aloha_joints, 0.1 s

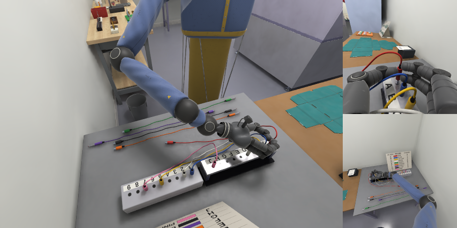R joints 55 23 -77 84 -29 21 131, 769 253 125, -4 96 -26, 99 7 9, 4, tips 0 -15 159, 15 12 159, -15 11 161. Torso joints 793. Base. Camera 1154 -40 652, -66 -17 -73, -19 98 -5
[0.958, 0.405, -1.338, 1.470, -0.503, 0.362, 2.293, 0.03, 0.000, -0.015, 0.159, 0.015, 0.012, 0.159, -0.015, 0.011, 0.161, 0.793, 0.000, 0.000, 0.000]

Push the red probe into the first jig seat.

[0.952, 0.402, -1.342, 1.456, -0.502, 0.368, 2.282, 0.00, 0.000, -0.006, 0.153, 0.015, 0.005, 0.156, -0.015, 0.003, 0.156, 0.792, 0.000, 0.000, 0.000]
